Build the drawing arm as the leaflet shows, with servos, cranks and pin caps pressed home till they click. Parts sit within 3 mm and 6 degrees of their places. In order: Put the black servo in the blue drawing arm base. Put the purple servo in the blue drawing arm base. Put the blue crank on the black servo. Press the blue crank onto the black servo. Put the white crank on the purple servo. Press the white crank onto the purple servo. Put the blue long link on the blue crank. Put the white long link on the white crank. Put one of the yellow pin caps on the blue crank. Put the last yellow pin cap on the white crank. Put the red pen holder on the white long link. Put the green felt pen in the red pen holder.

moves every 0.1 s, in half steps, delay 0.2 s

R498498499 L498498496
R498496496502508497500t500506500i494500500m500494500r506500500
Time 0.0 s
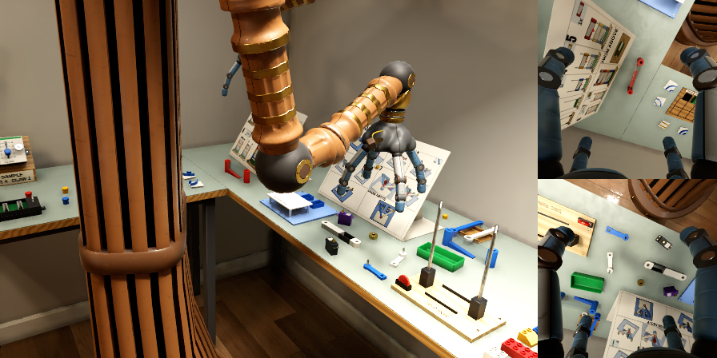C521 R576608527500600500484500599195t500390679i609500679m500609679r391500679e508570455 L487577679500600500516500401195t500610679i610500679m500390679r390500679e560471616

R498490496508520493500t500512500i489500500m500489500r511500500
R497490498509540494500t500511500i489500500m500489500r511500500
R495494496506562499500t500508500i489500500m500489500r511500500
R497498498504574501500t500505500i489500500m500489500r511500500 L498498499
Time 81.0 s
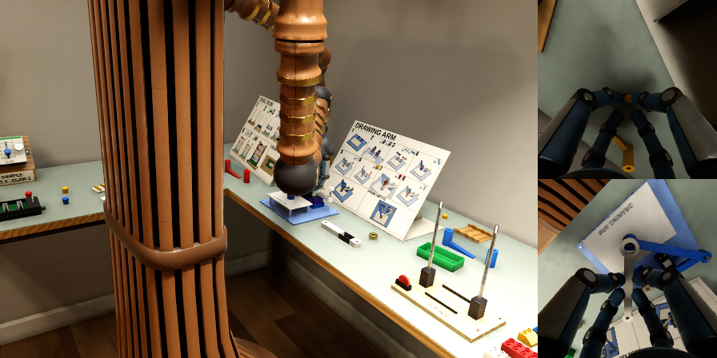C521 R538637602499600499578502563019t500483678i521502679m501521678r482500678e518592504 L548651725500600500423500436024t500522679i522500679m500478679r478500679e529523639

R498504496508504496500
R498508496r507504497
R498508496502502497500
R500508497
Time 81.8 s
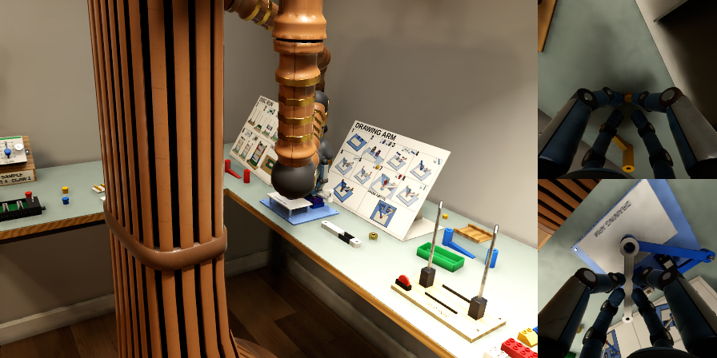C521 R538640602501600503579497561019t500482678i521502679m501521678r482499678e516593500 L548652725500600500423500436024t500522679i522500679m500478679r478500679e529523639

hold
R500498497r507504496
R500500497t500505498i491498496m499492496r507501496
R500504497500500503500
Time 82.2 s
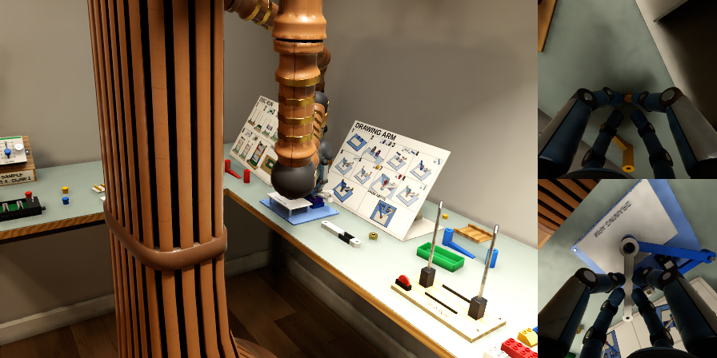C521 R538641602501600503579497561019t500482678i521502679m501521678r482499678e516593500 L548651724500600500423500436024t500522679i522500679m500478679r478500679e529523639

R501506498
R501508498
R500508497
R498508496
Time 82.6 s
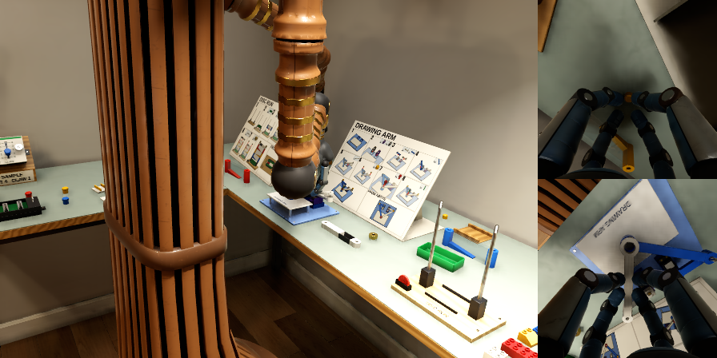C521 R538642603500600503579498561019t500482678i521502679m502521678r483499678e516593500 L548651724500600500423500436024t500522679i522500679m500478679r478500679e529523639

hold
R500500497
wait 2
R500500497t500504498i494499497m499495498r504501498 L498512496
Rt500501499i498500499m500498499r501500499 L498526496
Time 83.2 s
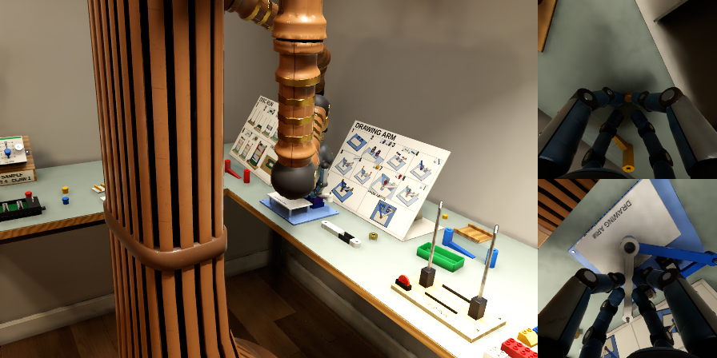C521 R538643602500600503579498561019t500482678i521502679m502521678r483499678e516593500 L548651725500600500423500436024t500522679i522500679m500478679r478500679e529523639

Rt500499500i501500500m500501500r499500500 L497528498
Rt500498500i501499500m500501500r499500500 L500518497
Rt500498500i502499500m499502500r498500500 L498508496
Rt500497500i503499500m499503500r497500500 L500500497
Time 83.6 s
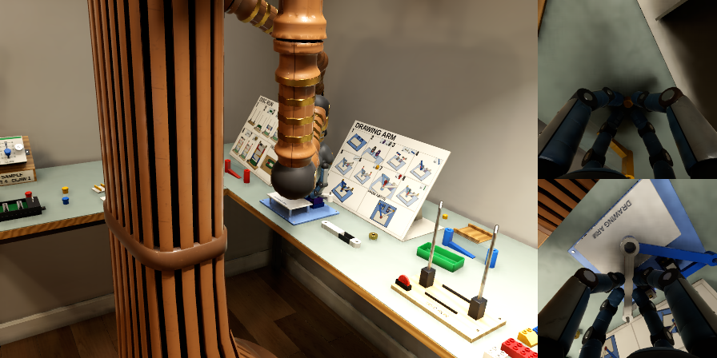C521 R538643602500600503579498561021t500481678i523503679m503522678r482498678e516593500 L547657725500600500423500436024t500522679i522500679m500478679r478500679e525528641

Rt500494500i505499500m499505500r494501500
Ri504499500m499505500r494501501 L500496497t500497500i497500500m500503500r503500500
Ri501499500m499502500r496501501 Lt500494500i495500500m500505500r505500500
Ri499499500m499499501r498501501 Li495500500m500506500r505500500
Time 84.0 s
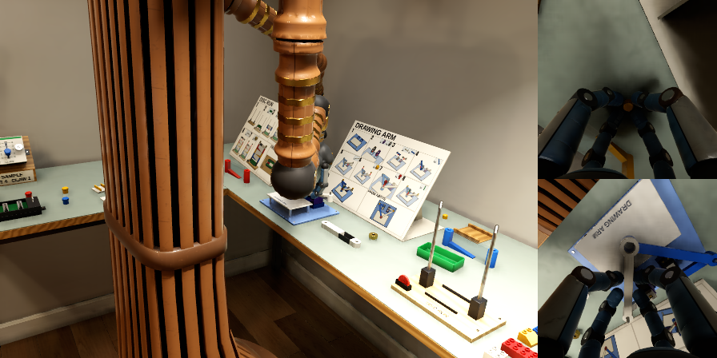C521 R538643602500600503579498561030t500476678i526502679m502526678r478499678e516593500 L547658724500600500423500436024t500522679i522500679m500478679r478500679e525528641

Ri499499500m499499501 Lt500494500i495500500m500506500r505500500
Rr499501500 Lt500494500i495500500m500506500r505500500
Lt500499499i497500499m500501499r501500499
Rr499500500 Lt500496497i495500497m500506496r505500497
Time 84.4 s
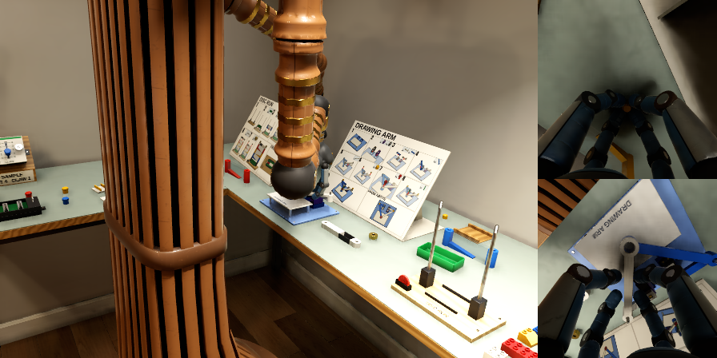C521 R538643602500600503579498561033t500474678i526501679m501527679r475500679e516593500 L547658724500600500423500436013t500516680i517500680m500483680r483500680e525528641

Lm500507496
Lm500506497
hold
R500496497
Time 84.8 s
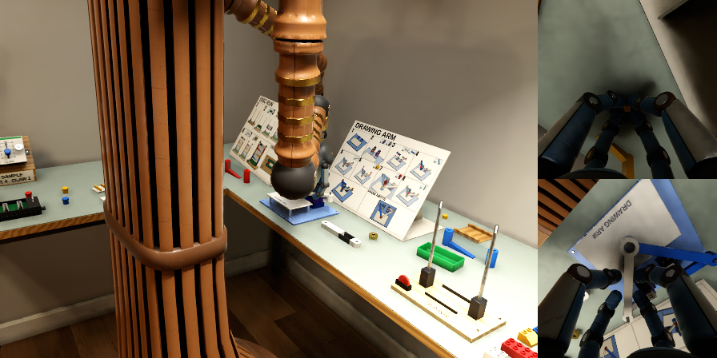C521 R538644602500600503579498561033t500474678i526500679m500527679r474500679e516593500 L547658724500600500423500436012t500515679i516500679m500484679r484500679e525528641

R500486497
R500478497
R500484497
hold
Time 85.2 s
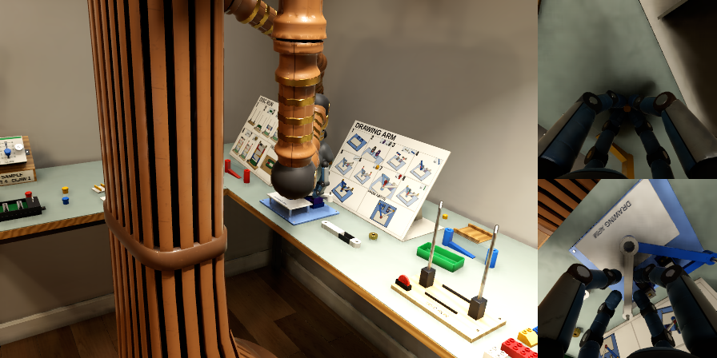C521 R538641602500600503579498561033t500474678i526500679m500527679r474500679e516593500 L547658724500600500423500436012t500515679i516500679m500484679r484500679e525528641

hold
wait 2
Re512498504
hold
R501498498
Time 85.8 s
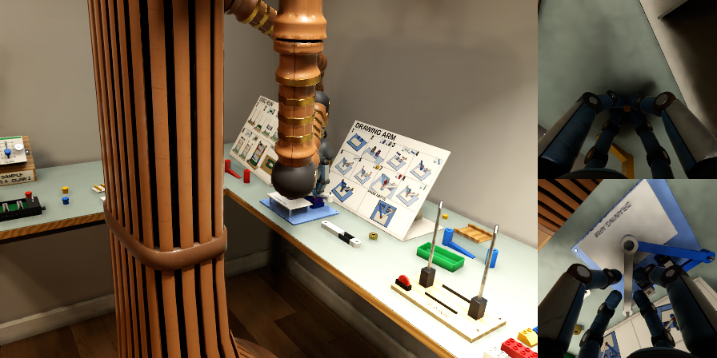C521 R538640602500600503579498561033t500474678i526500679m500527679r474500679e517593500 L547658724500600500423500436012t500515679i516500679m500484679r484500679e525528641

hold
hold
hold
Re513500503
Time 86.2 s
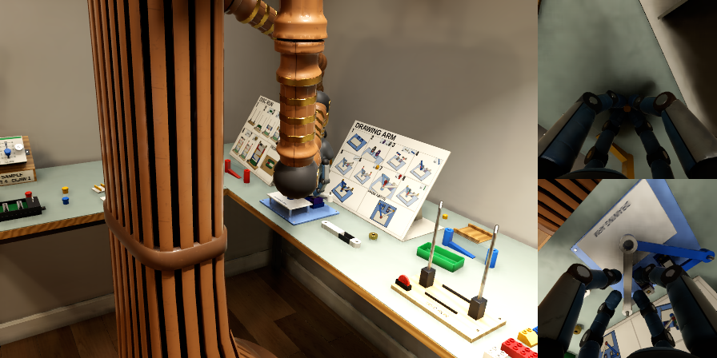C521 R538640602500600503579498561033t500474678i526500679m500527679r474500679e518592500 L547658724500600500423500436012t500515679i516500679m500484679r484500679e525528641

hold
hold
hold
Re513498503
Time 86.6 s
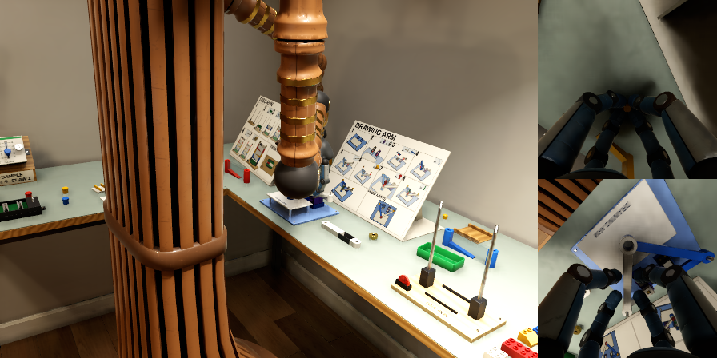C521 R538640602500600503579498561033t500474678i526500679m500526679r474500679e519593500 L547658724500600500423500436012t500515679i516500679m500484679r484500679e525528641

hold
hold
Re516500502
hold
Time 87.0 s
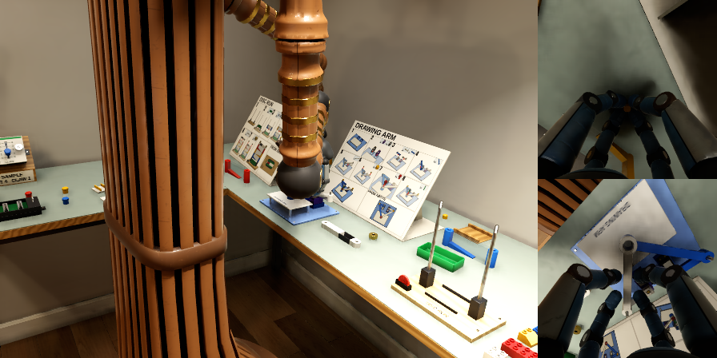C521 R538640603500600503579498561033t500474678i526500679m500526679r474500679e520592500 L547658724500600500423500436012t500515679i516500679m500484679r484500679e525528641

Re519498502
hold
Re519498502
hold
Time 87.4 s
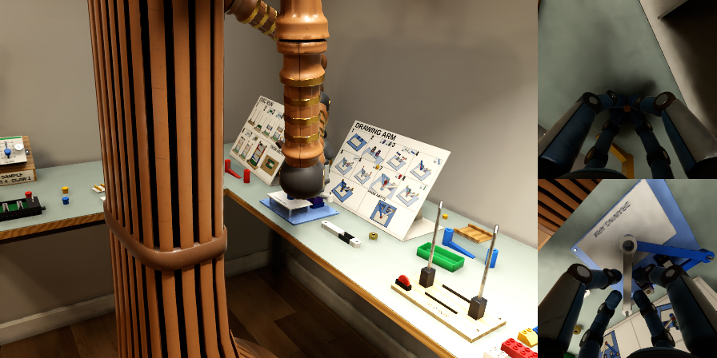C521 R538640603500600503579498561033t500474678i526500679m500526679r474500679e522592500 L548658724500600500423500436012t500515679i516500679m500484679r484500679e525528641

Re524498501
Re530496500
Re533496500
Re533496500
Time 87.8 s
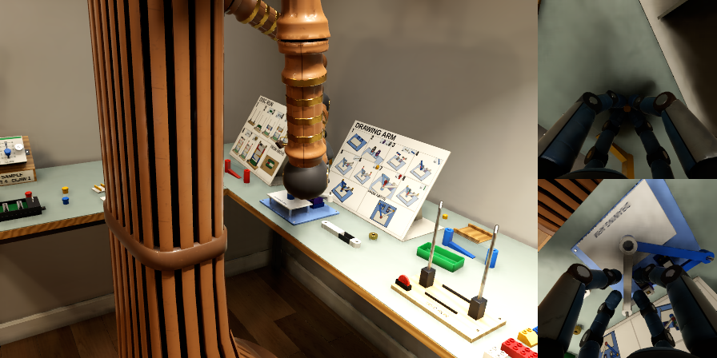C521 R538640603500600503579498561033t500474678i526500679m500526679r474500679e525592499 L547658724500600500423500436012t500515679i516500679m500484679r484500679e525528641

Re537496501
Re541494499
Re546492500
Re550490500
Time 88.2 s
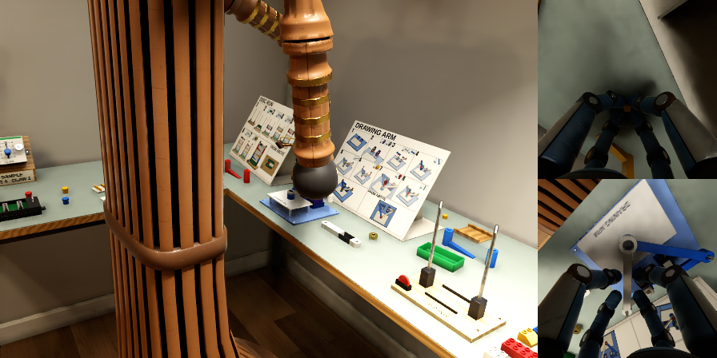C521 R538640603500600503579498561033t500474678i526500679m500526679r474500679e531591499 L547658724500600500423500436012t500515679i516500679m500484679r484500679e525528641

Re553488500
Re554486501
Re555484504
Re556484505
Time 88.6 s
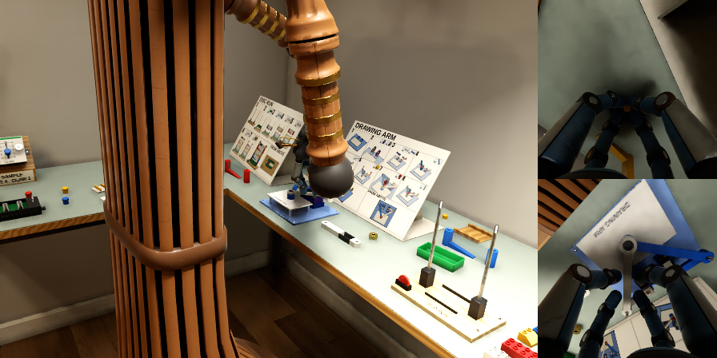C521 R538640603501600503579498561033t500474678i526500679m500526679r474500679e541589498 L548658724500600500423500436012t500515679i516500679m500484679r484500679e525528641

Re556482505
Re555480507
Re554478508
Re554476508
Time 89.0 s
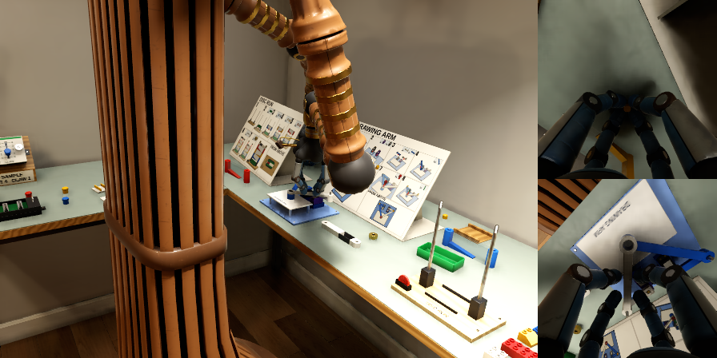C521 R538640603501600503579498561033t500474678i526500679m500526679r474500679e553586499 L547658724500600500423500436012t500515679i516500679m500484679r484500679e525528641

Re554474511
R500498497e553472513
Re552470514
Re552468514
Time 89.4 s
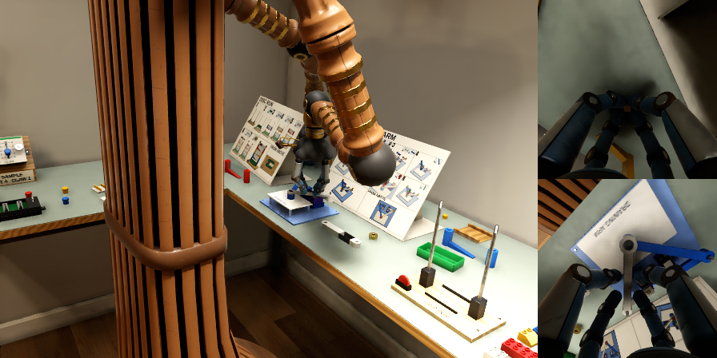C521 R538640603501600503579498561033t500474678i526500679m500526679r474500679e564580500 L547658724500600500423500436012t500515679i516500679m500484679r484500679e525528641

Re551468516
Re547466518
Re547464518
Re545462520
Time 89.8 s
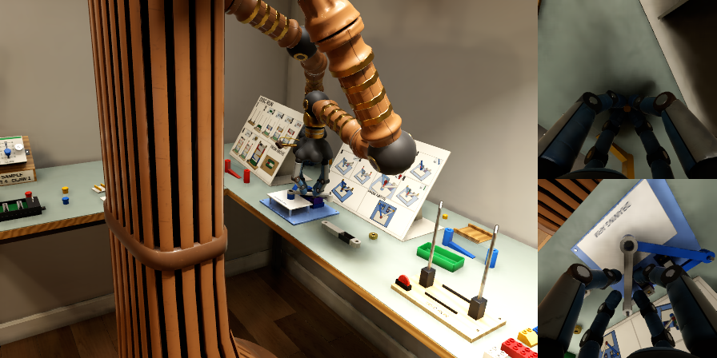C521 R538640602501600503579498561033t500474678i526500679m500526679r474500679e575573503 L547658724500600500423500436012t500515679i516500679m500484679r484500679e525528641

Re544462521
R500496497t500496500i503500500m500503499r497500500e543460523
R497486498t500491500i509500500m500508499r491500500e540460523 Lm499505497r505501497
R497476498t500486500i514500500m500514500r486500500e525472517
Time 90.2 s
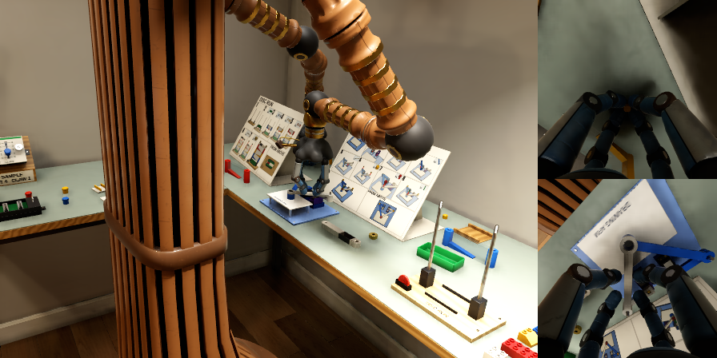C521 R538640602501600503579498561034t500473678i527500679m500527679r473500679e585565508 L547658724500600500423500436012t500515679i516500679m500484679r484500679e525528641

R495472496499496502500t500484500i517500500m500517500r483500500
R492472494497492500500t500483500i518500500m500518500r482500500
R489472494497488500500t500483500i518500500m500518500r482500500
R485474493499484502500t500483500i518500500m500518500r482500500
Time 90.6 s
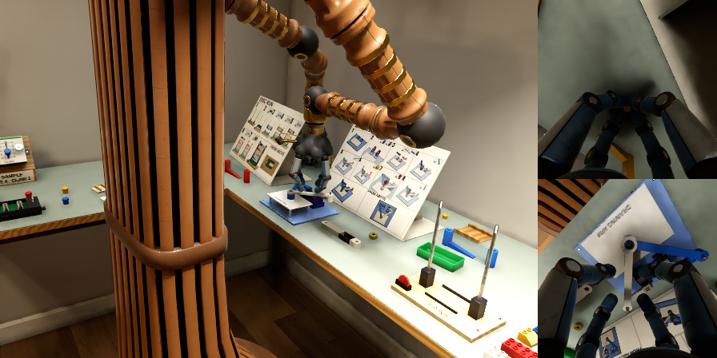C521 R537635602500600502578498563065t500457678i542500679m500542678r458500678e589560511 L548658724500600500423500436012t500515679i516500679m500484679r484500679e525528641

R482476494499482502500t500483500i518500500m500518500r482500500
R480478493500482500500t500483500i518500500m500518500r482500500
R479482491500482500500t500483500i518500500m500519500r482500500
R477482490500480503500t500483500i518500500m500519500r482500500
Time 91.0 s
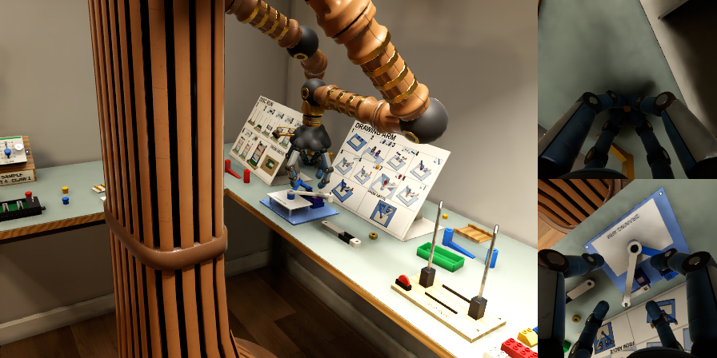C521 R533629601499600502568499573115t500432679i567500679m500567679r433500679e590558513 L548658724500600500423500436012t500515679i516500679m500484679r484500679e525528641

R477482490500480503500t500483500i518500500m500518500r482500500e510484513
R476484489500482500500t500483500i518500500m500518500r482500500
R476484489500482500500t500483500i518500500m500517500r482500500
R474486491499484502500t500486501i518500500m500517500r482500500
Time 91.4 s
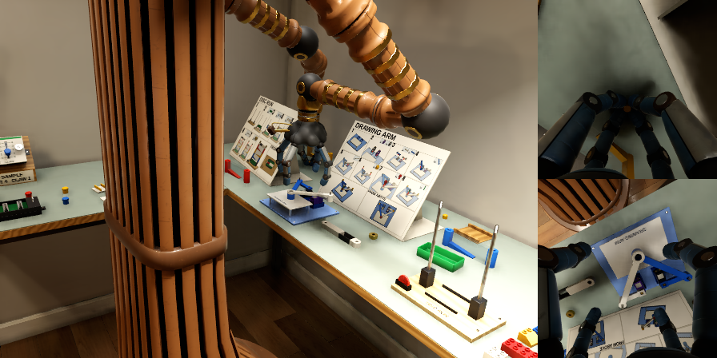C521 R529626600498600502558500581156t500412679i587500679m500587679r413500679e592555516 L548658724500600500423500436012t500515679i516500679m500484679r484500679e525528641

R474494491498486503500t500490501i514500500m500514500r486500500
R476504492496488502500t500493500i507500499
R483516492494494501500t500494499 Lm500505498r505499498
R491524496492498501500t500497499
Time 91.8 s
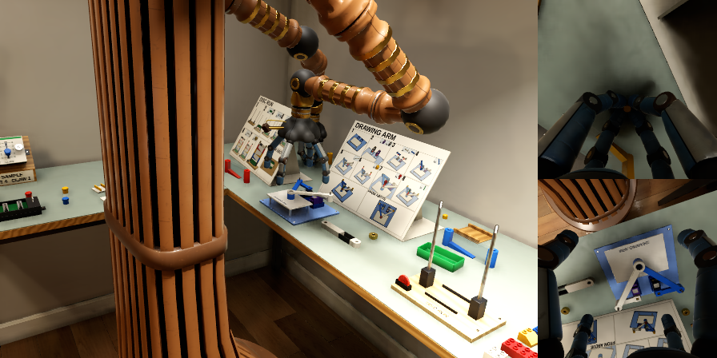C521 R523624598497600500548501588195t500394680i609500679m500609679r391500679e591555519 L547658724500600500423500436012t500515679i516500679m500484679r484500679e525528641

R497528498492500501500
R498524499494500501500t500501500
R500514497497500500500
hold
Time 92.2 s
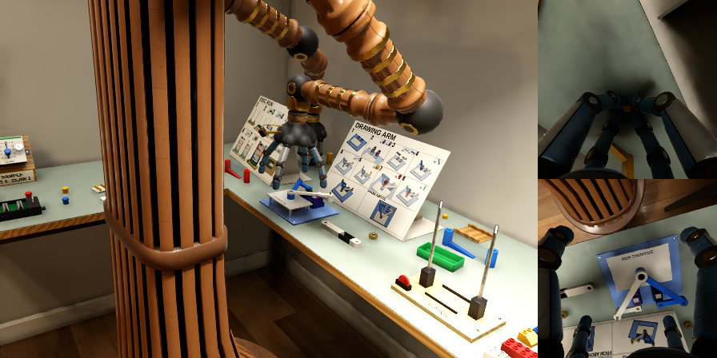C521 R521631597496600494546507588195t500390679i609500679m500610679r390500679e589556521 L548658724500600500423500436012t500515679i516500679m500484679r484499679e525528641

hold
hold
R500522497e500500503 L500474497
R500544497499500502500 L498446499500502500500
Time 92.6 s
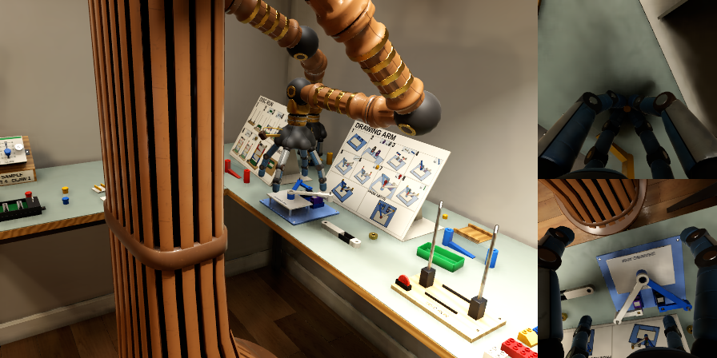C521 R521631597496600493546507588195t500390679i609500679m500610679r390500679e589557521 L548658724500600500423500436012t500515679i516500679m500484679r484499679e525528641

R500550497 L500418497500506500500
R500546497500500500500 L500398497500512500500
R500536497 L500382497500516503500
R500522497 L500374497500518503500
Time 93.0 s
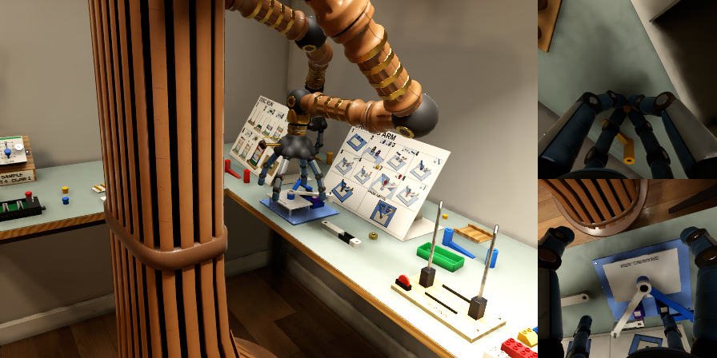C521 R521642597496600492546509588195t500390679i609500679m500610679r390500679e587559520 L548642725501600501420501440012t500515679i516500679m500484679r484499679e534516636

R498516499 L500372497499522502500
R498514499 L498372499499524502500
R500510497 L498372499499524502500
L500374497498524503500
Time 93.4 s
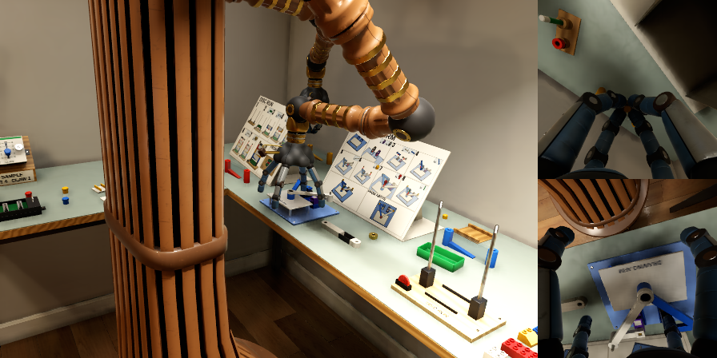C521 R521645597496600493546507588195t500390679i609500679m500610679r390500679e585560520 L548614725501600501411502454012t500515679i516500679m500484679r484499679e541498630

L498374493498526503500
L496382482499528502500
L491408446499530502500
L483442407499530502500
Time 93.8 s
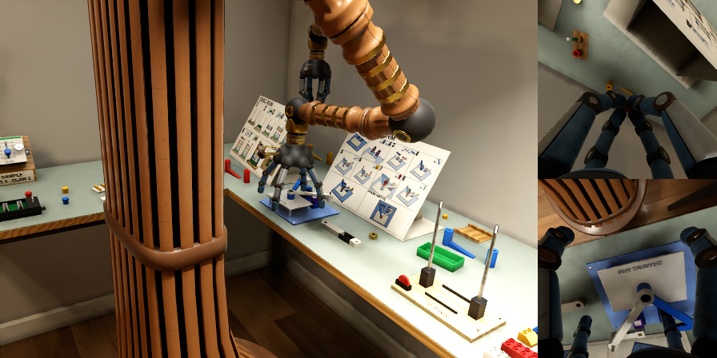C521 R521646597497600495546506588195t500390679i609500679m500610679r390500679e586561519 L547588723501600501404501472012t500515679i516500679m500484679r484499679e545481624

Rm500500499 L480478384499530502500
L478502377499530502500
L476514376500532503500
L478516377499532504500
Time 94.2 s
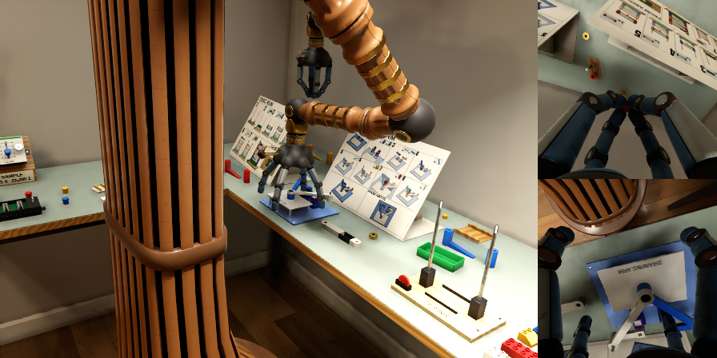C521 R521646597497600495546506588195t500390679i609500679m500610678r390500679e585561519 L543581700502600501400502494012t500515679i516500679m500483679r484499679e551471604

L478516377498530503500
Rm499499501 L479514379499530502500
L479512376499528502500
L479512376499528502500
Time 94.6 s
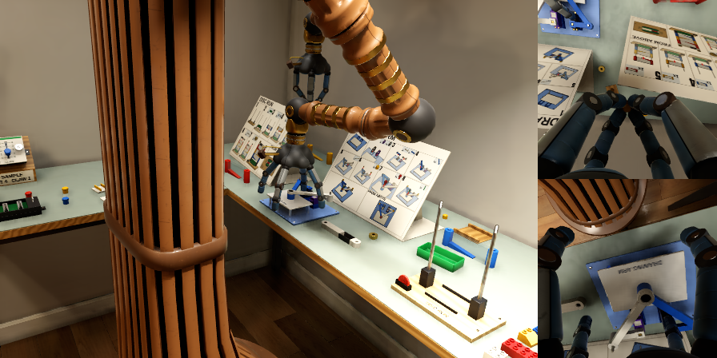C521 R521646597497600495546506588195t500390679i609500679m500610678r390500679e585561519 L538585670501600501402501521012t500515679i516500679m500483679r484499679e552467581

Rm499499501 L478516377499528502500
L479526383499526502500
L481552400499524502500
L484578422497522500500
